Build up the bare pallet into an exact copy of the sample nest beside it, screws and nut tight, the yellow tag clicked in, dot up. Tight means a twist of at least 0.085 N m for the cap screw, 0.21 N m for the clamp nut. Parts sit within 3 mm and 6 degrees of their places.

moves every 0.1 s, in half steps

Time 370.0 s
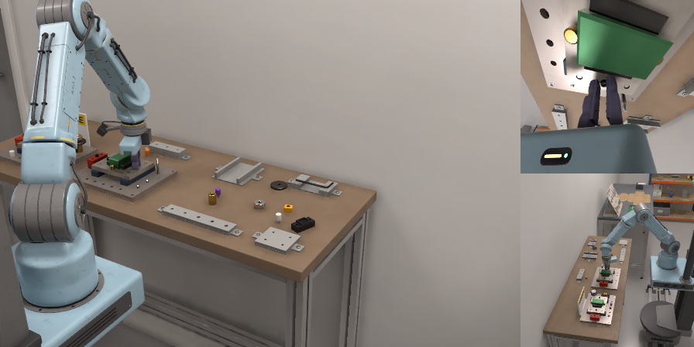C526 R415675623500600500505500600012e398565570

hold
hold
hold
R501500502
hold
hold
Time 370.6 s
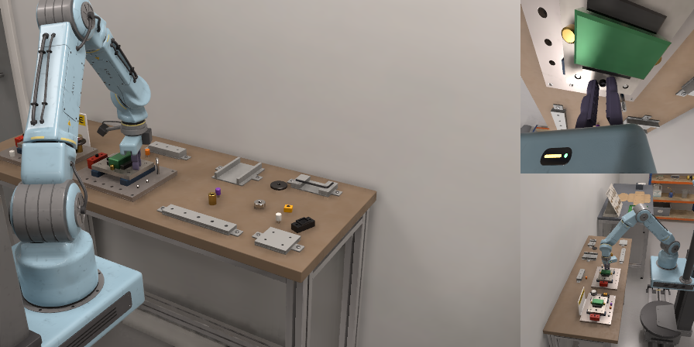C526 R415675624500600500505500600012e398565570

R498492501
R498482501
R500468500
R502458499
R502452499
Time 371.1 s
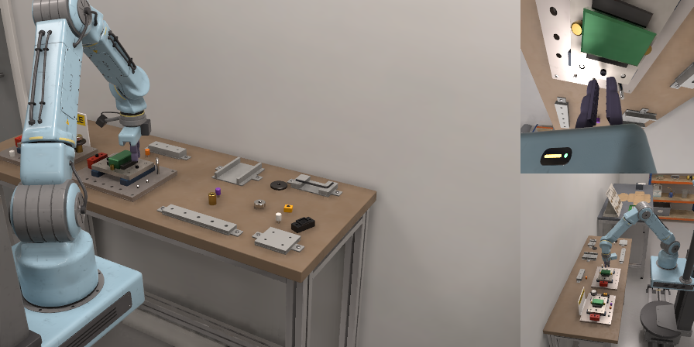C526 R415667624500600500505500600012e398562566

R499456498
R500474500
R500492500
hold
hold
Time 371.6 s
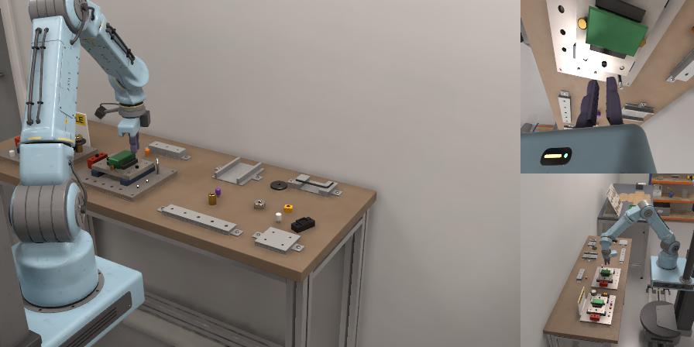C526 R415662624500600500505500600012e397559563

R516500492500490500500
R536500483500478500500
R561502474500466500500
R575506468500458500503
R583510465500452500500
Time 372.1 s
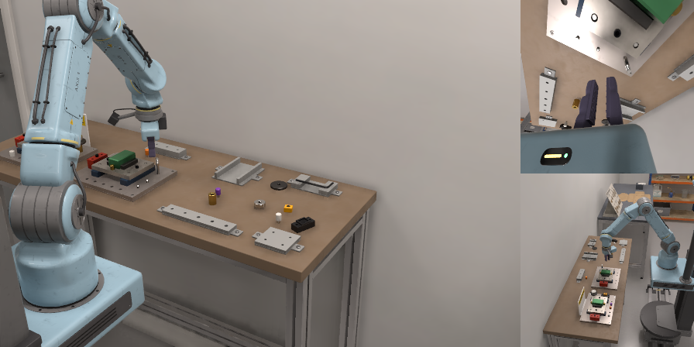C526 R429663618500600500477500597015e406558561

R586512466500450500504
R583512465500450500500
R579510466500450500500
R582512468500450500500
R583514469500450500504
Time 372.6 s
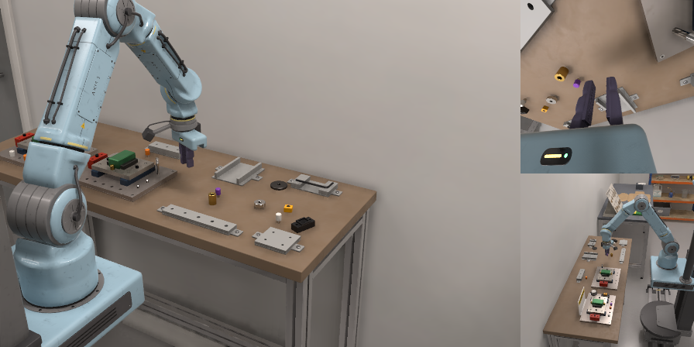C526 R450666609500600500438500579018e422559557

R580514468500450500500
R573514471500452500500
R556518478499468498500
R537524485499486498500
R522528491500492500500
